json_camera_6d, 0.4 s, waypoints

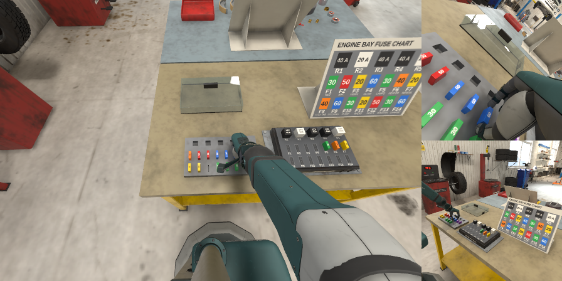R 92 47 624, 0 47 88, -4 -88 47, 19, tips 15 23 124, 15 71 126, 6 43 74. Base. Head 88 62. Camera 613, 0 -47 -88
{"arm": {"position": [0.092, 0.047, 0.624], "rotation": [-0.999, 0.035, -0.018, -0.039, -0.882, 0.469], "gripper": 0.019, "thumb": [0.015, 0.023, 0.124], "index": [0.015, 0.071, 0.126], "middle": [0.006, 0.043, 0.074]}, "base": [0.000, 0.000, 0.000], "head": [1.536, 1.082]}

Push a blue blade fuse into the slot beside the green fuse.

{"arm": {"position": [0.092, 0.047, 0.624], "rotation": [-1.000, 0.026, -0.018, -0.031, -0.881, 0.472], "gripper": 0.000, "thumb": [0.015, 0.032, 0.124], "index": [0.016, 0.061, 0.125], "middle": [0.006, 0.043, 0.073]}, "base": [-0.001, 0.000, 0.000], "head": [1.535, 1.082]}
